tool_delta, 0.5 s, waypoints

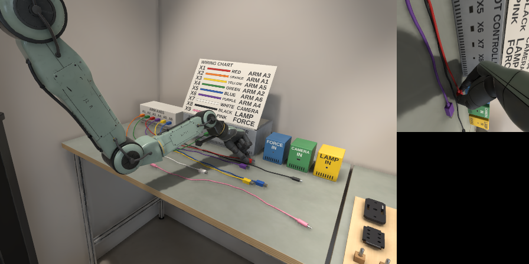R 225 467 941, 64 71 -31, 43 0 90, 1, tips 19 42 149, 22 72 151, 8 54 77, -13 50 69. Base. Camera 493, 2 36 93, 100 -4 0

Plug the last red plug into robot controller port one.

R462483413481500480499t502512496i501486495m500500500r500501499 B500500500
